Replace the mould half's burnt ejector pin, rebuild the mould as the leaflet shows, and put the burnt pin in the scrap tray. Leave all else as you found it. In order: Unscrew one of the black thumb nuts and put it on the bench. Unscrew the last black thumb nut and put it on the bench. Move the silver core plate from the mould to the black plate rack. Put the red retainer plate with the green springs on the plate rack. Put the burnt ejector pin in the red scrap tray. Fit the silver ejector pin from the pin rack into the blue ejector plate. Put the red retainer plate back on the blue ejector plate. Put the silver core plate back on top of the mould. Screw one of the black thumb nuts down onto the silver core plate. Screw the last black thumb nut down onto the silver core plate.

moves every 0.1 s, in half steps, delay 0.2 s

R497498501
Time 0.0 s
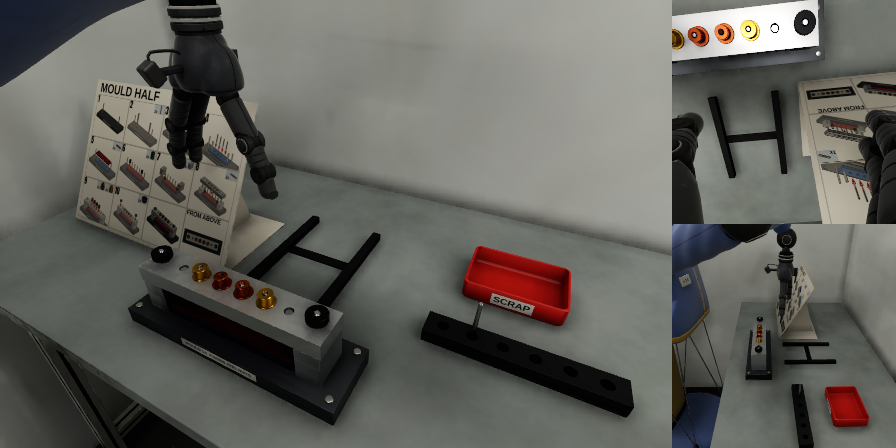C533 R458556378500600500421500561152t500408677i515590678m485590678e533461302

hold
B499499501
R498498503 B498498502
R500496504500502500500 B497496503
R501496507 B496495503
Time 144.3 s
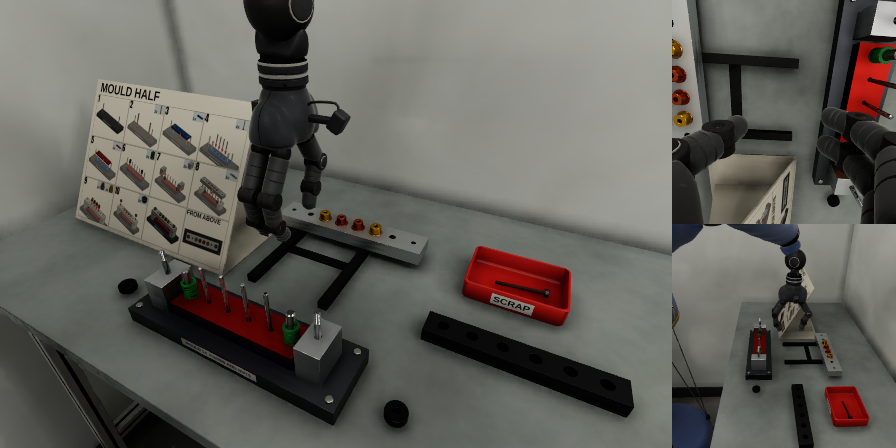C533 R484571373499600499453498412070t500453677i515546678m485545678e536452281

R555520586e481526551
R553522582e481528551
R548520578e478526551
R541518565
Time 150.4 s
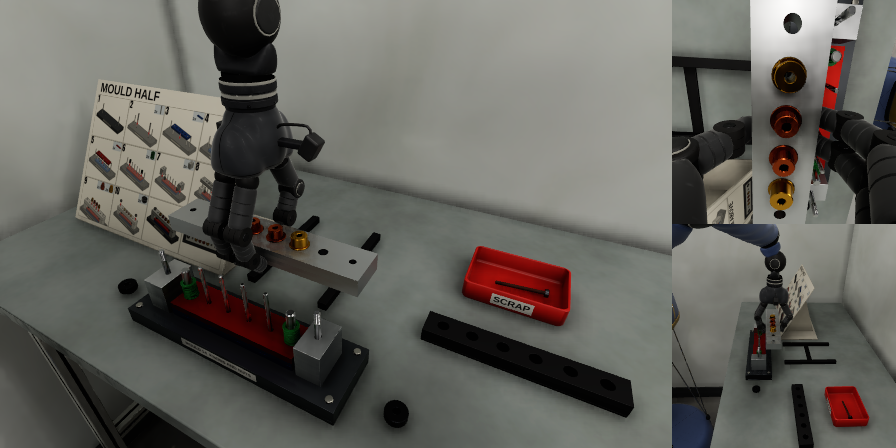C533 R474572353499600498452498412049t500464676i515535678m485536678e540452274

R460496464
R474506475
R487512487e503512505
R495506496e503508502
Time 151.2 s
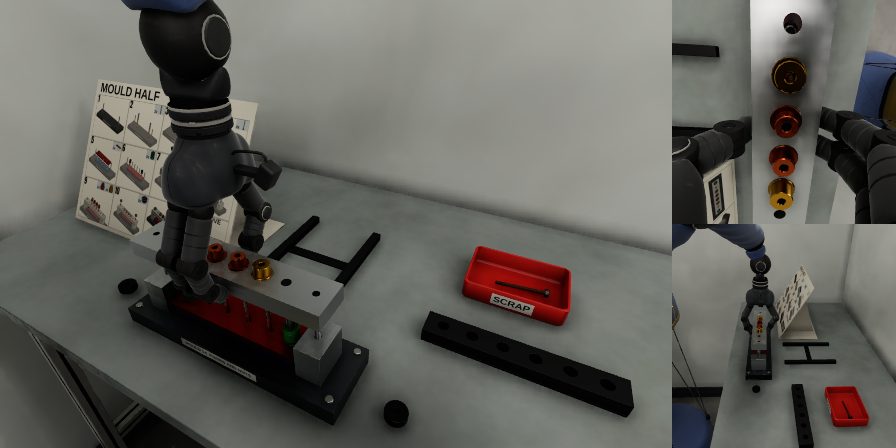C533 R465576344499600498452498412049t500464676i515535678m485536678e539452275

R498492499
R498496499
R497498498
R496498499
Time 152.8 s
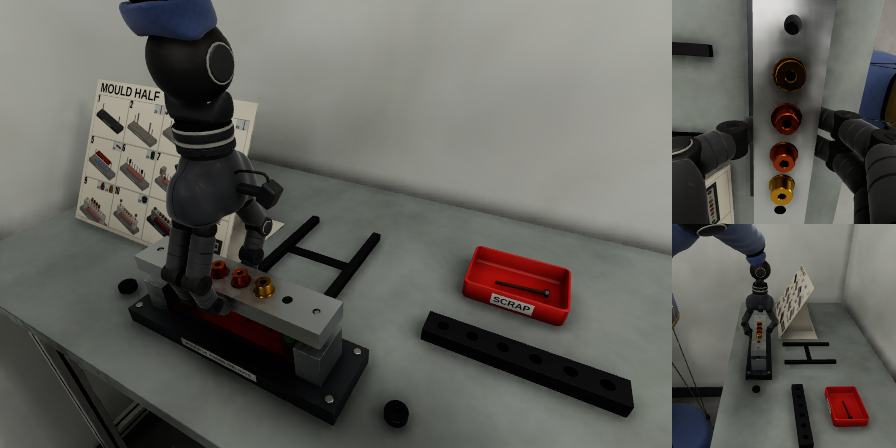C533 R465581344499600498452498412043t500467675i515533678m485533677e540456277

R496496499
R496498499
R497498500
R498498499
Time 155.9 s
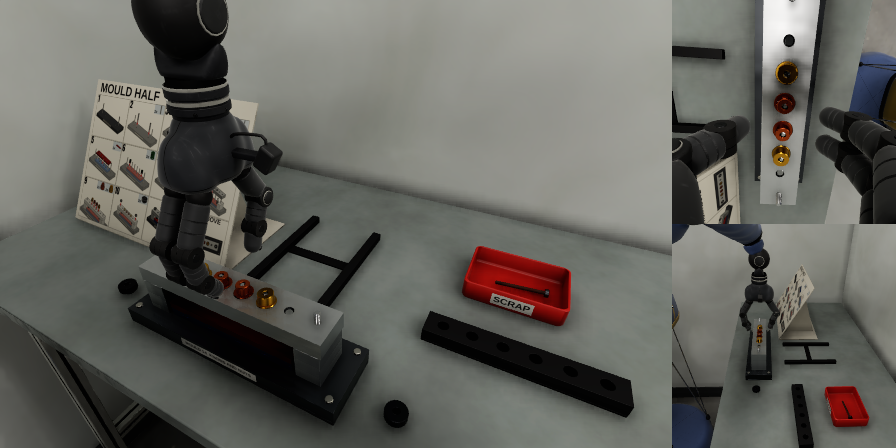C533 R466570343500600499453499412061t500458677i515541679m485541678e540451272

R579494450t500501500i500498500m500499500e544520408
R586498445t500513497i500488498m500489498e545526403
R588498447501500498500t500499501i500499501m500500501e542530401
R588498447t500505499i500495499m500496499e537534404
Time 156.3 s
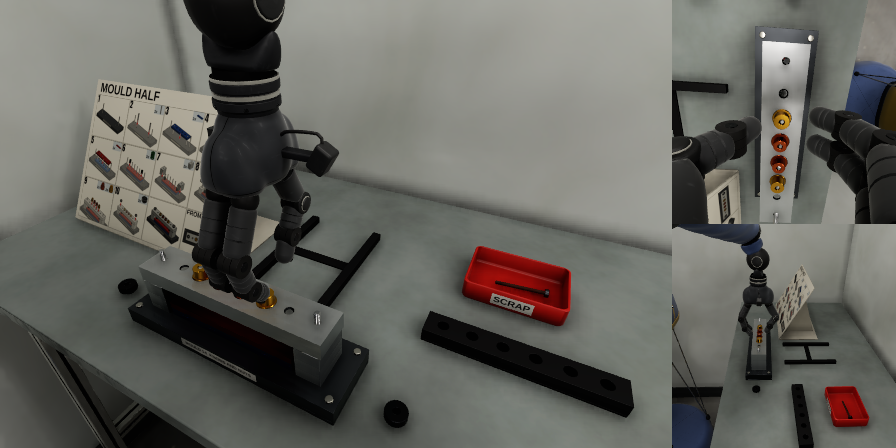C533 R481568335499600500453499412046t500466676i515534678m485535678e547452256

R589498448t500495502i500503501m500502501e534534402
R590498446t500497501e528534403
R584510449e518522412
R571526454e511516427
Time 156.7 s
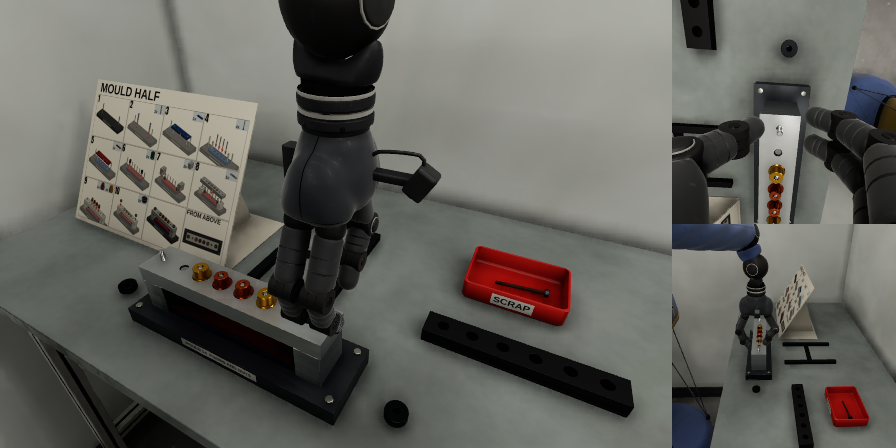C533 R501568323499600501453500412041t500468676i515531678m485532678e555458235

R550548468e512526459
R529564482e515538487
R513562493500500497500e513536503
R504544498e509524505
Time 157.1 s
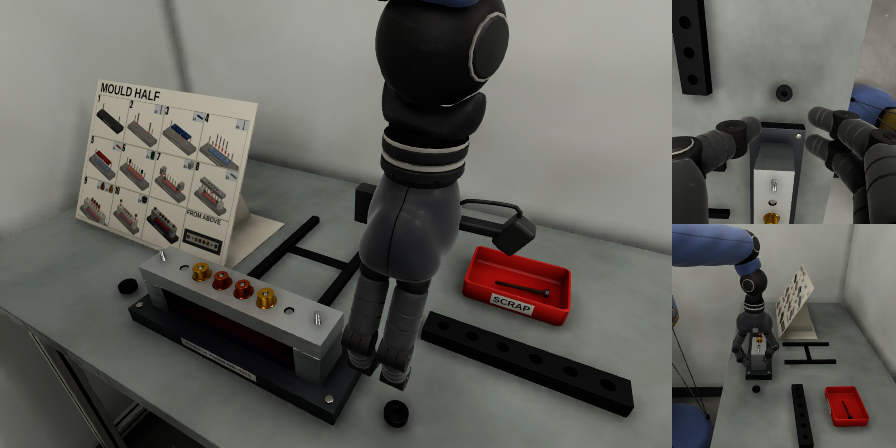C533 R515575315499600500453500412044t500466677i515533678m485533678e558463219

R497522498
hold
R496498499
hold
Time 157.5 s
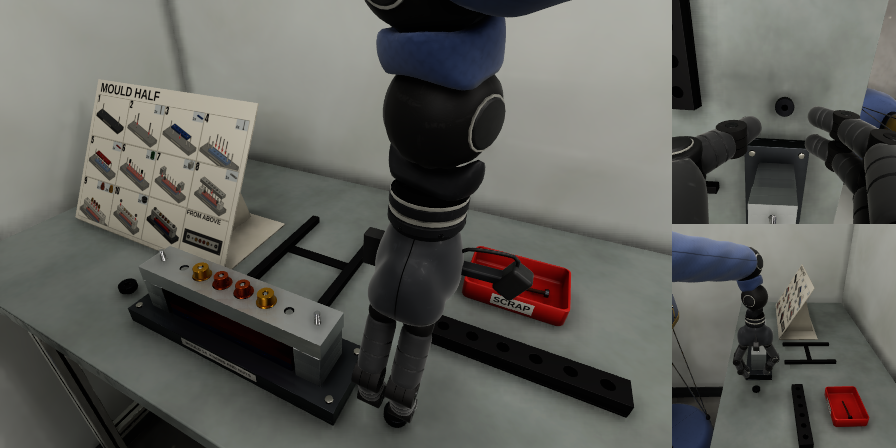C533 R516584314500600500453500412044t500466677i515533678m485533678e560468221

hold
R497510500
R497526500
R497546500
R500560500
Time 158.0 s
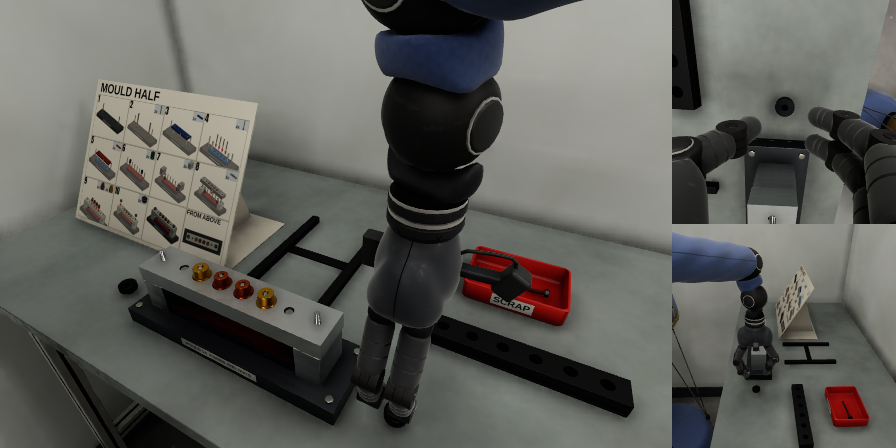C533 R516585315500600500453500412044t500466677i515533678m485533678e560468221

R498560499e508530516
R497546500e507520508
R497530500
R497520500
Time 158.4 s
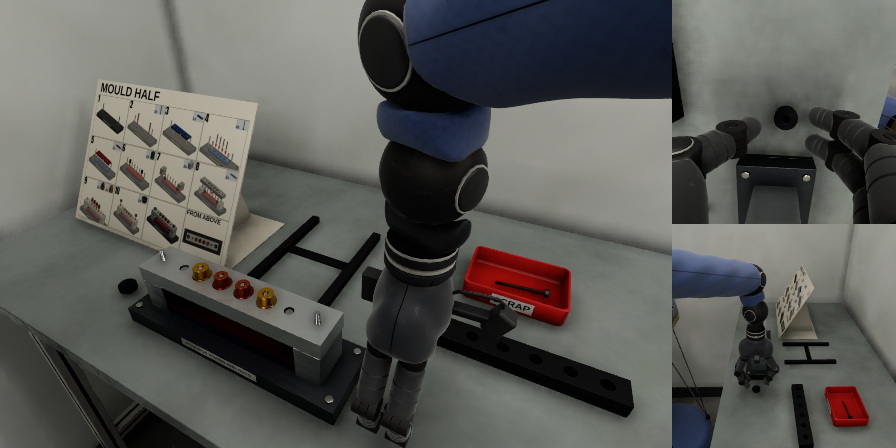C533 R516597315500600500453500412044t500466677i515533678m485533678e562474225

R498512499
hold
hold
R497496500t500503500i500497500m500498500
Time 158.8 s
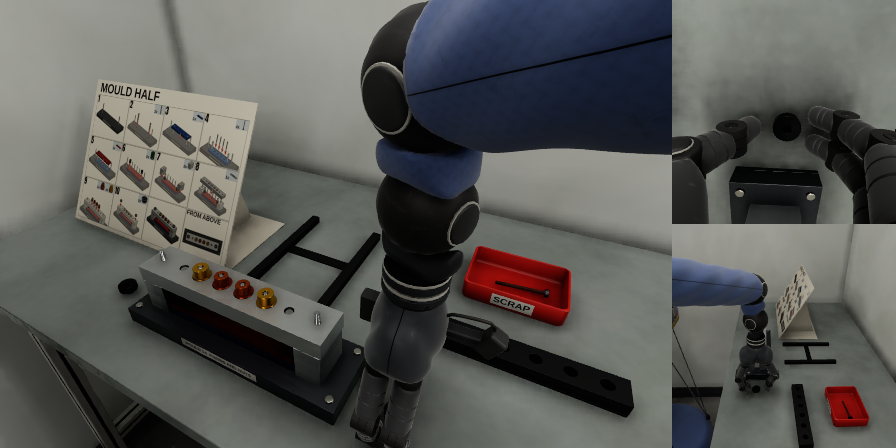C533 R516603315500600500453500412044t500466677i515533678m485533678e563476227

Rt500511500i500489500m500489500
Rt500512500i500488500m500488500
Rt500512500i500487500m500488500
Rt500511500i500488500m500488500
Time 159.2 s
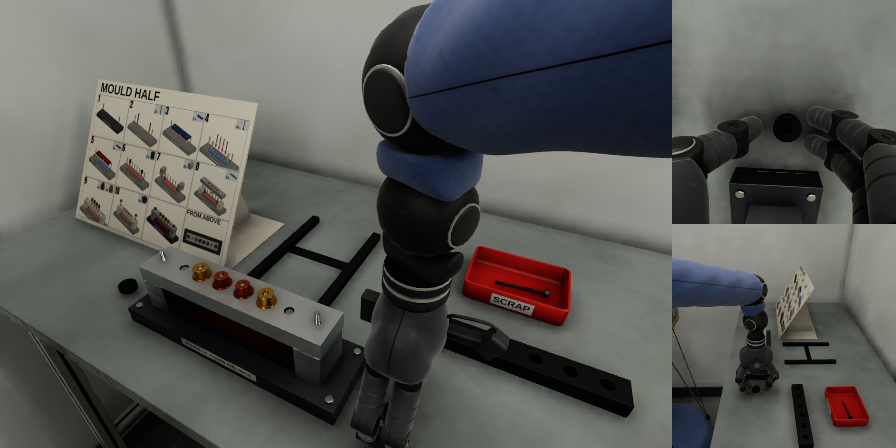C533 R516603315500600500453500412038t500470677i515529678m485530678e563476226

Rt500503499i500497499m500498499
Rt500507496i500494497m500495497
Rt500513494i500491495m500491496
R497498500t500514494i500490495m500491496
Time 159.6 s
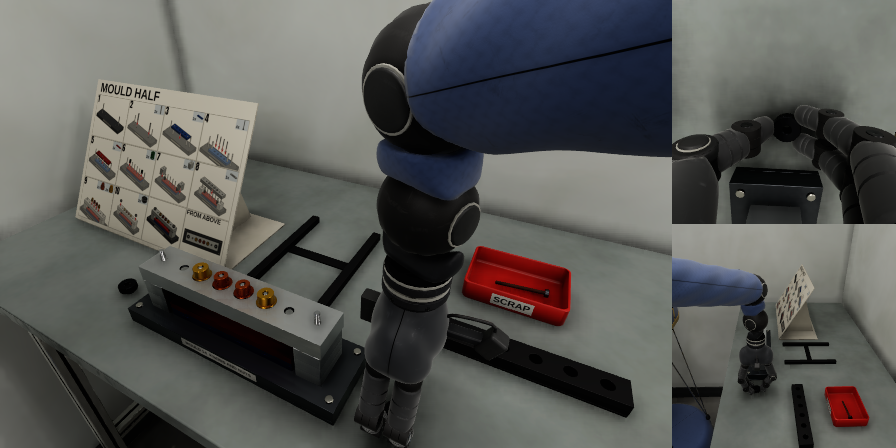C533 R516602315500600500453500412018t500479678i515520680m485520679e563476226

Rt500514495i500489496m500490497
hold
Rt500512496i500490497m500491497
Rt500508497i500492498m500493498
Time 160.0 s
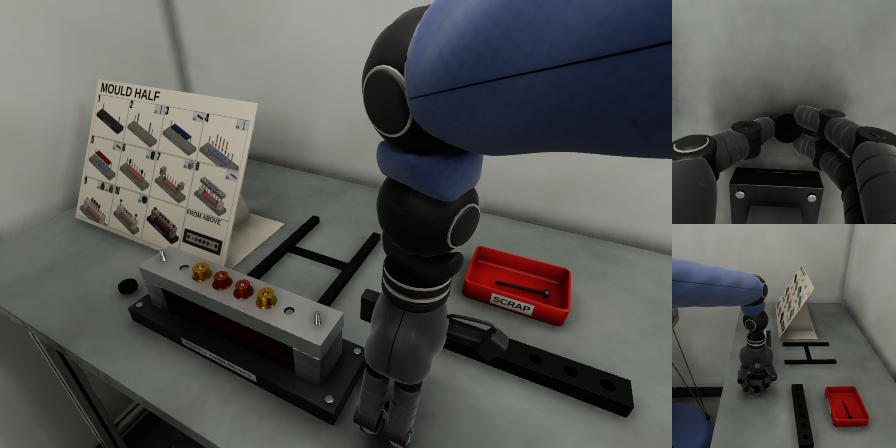C533 R516603315500600500453500412016t500480676i515519678m485520677e563476227

hold
Rt500509497
R496496499
R496482499
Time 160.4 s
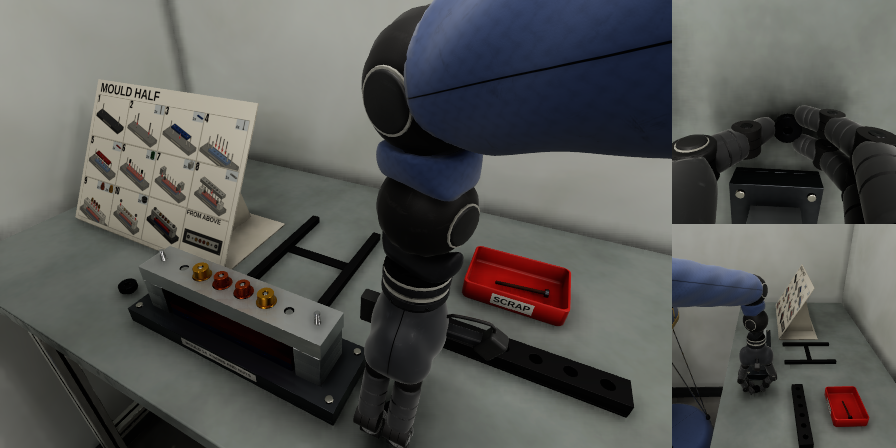C533 R516603315500600500453500412017t500480676i515520678m485520678e563476227

R496464499
R496450499500488500500
R496442499500470500500e491476485
R496432502498446499500e490464484
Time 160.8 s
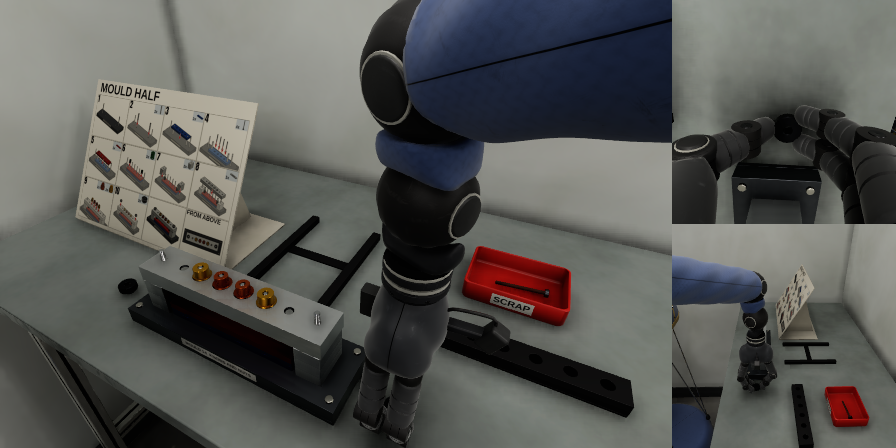C533 R516599315500600500453500412017t500480676i515520678m485520678e562475225

R496422502498424499500t500511496i500491497m500492497e488464483
R496418502500412500500t500512495i500490496m500490497e486466479
R497418500500408500500t500513495i500488496e487466477
R492426504500406500500e485466486
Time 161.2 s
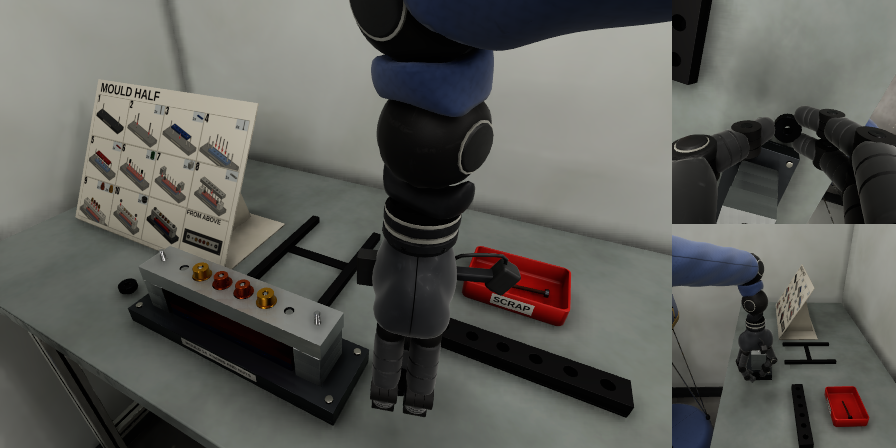C533 R516586315500600500488500401017t500480676i515519678m485520678e560468222

R483438509498404499500i500489496m500490496e486466502
R466458517498402499500e486470522
R449480526498398499500e485470542
R437496532500394500500e482472555
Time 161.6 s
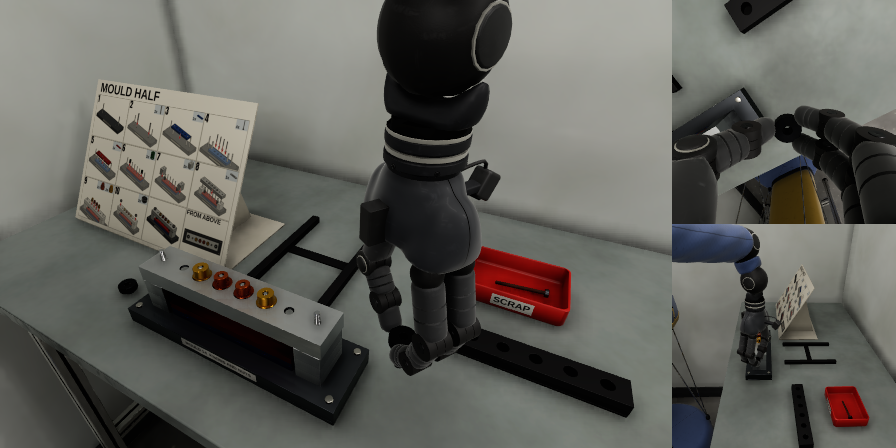C533 R514571316500600501554501416016t500481676i515519678m485520678e557459220

R430498537500390500500e482472559
R434496535500398500500e482476559
R443498531499412502500e482480552
R456498524499432502500
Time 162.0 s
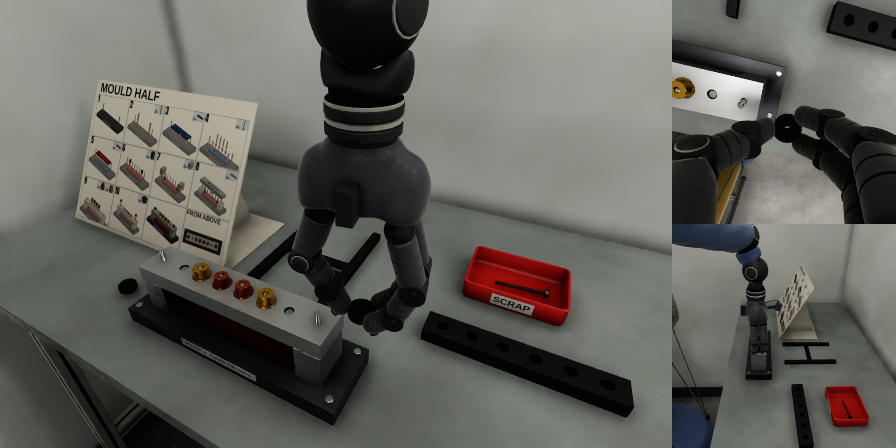C533 R503569323501600500598499478016t500481676i515519678m485519677e552452232

R469498514502454501500
R482498506502474501500
R492498501502488501500
Rt500511496i500491497m500492498
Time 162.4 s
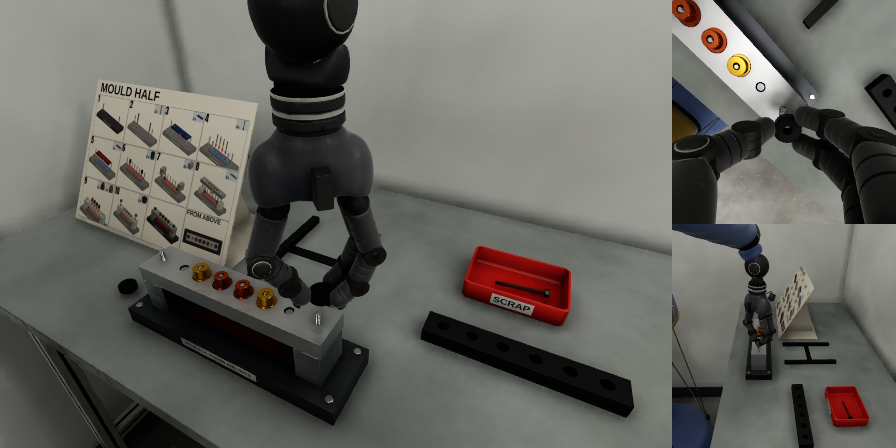C533 R494569328501600499596500527016t500481676i515519678m485519677e548447241

Rt500509497i500492497m500493498
hold
R496500499500496500500
R496504499500486500500
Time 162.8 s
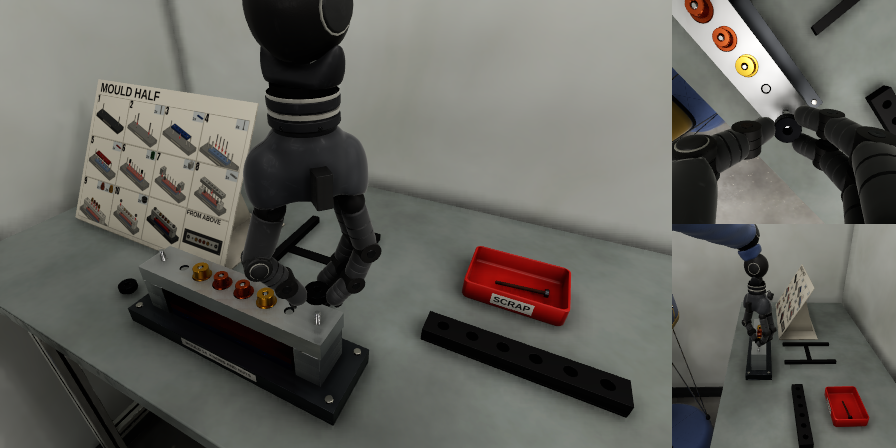C533 R493569328500600500594500535016t500480676i515519678m485520678e548448242

R497506500500476500500
R497508500500472500500
R497508498500476500500t500510496e502504501
R497508498500482500500t500511496i500491497m500491497
